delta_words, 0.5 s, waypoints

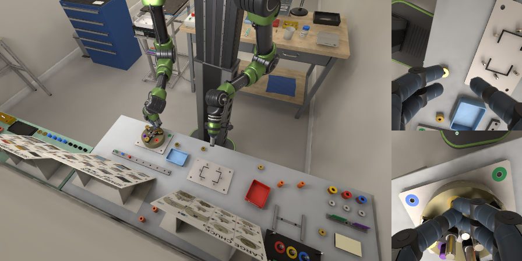R -277 873 660, 0 100 -1, 83 0 -56, 0, tips 0 -3 143, 12 4 146, -12 4 146. L 54 794 502, 1 100 1, -18 1 -98, 30, tips 0 24 145, 12 -23 146, -12 -22 147. Base. Camera 1808, -4 81 58, 100 4 0

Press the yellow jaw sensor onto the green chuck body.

R up 15 near 1 ccw 2 tipright 1t500504499i500497498m500496498 L left 1 near 1 tipaway 0 open 1t500500500i500500500m500500500 B500500500
